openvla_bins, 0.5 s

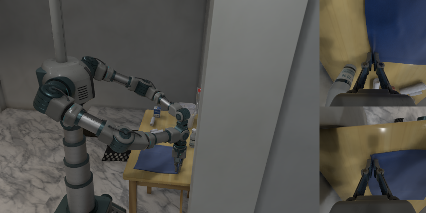R 95 328 1396, -4 90 42, -99 -9 11, 3. L 123 245 1575, -3 90 43, -99 -8 10, 3. Base. Camera 909, 4 -90 -43

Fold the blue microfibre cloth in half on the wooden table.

101 85 112 126 136 111 0 100 84 112 125 136 112 0 128 128 128
